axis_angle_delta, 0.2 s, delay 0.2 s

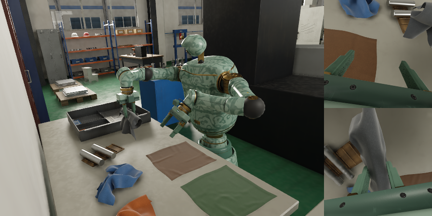R 625 -4 175, 1 0 -100, -100 0 -1, 35. L 510 186 117, 69 -18 -70, -12 -98 13, 100. Base. Camera 1020 1025 570, -48 -82 -32, -85 52 -7

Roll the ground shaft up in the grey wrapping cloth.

right position: -0.1 -0.1 -1.0; rotation: 0.83 0.55 -0.08 0.2; gripper: 2.6
left position: 0.0 0.0 0.0
base: 0.0 0.0 0.0
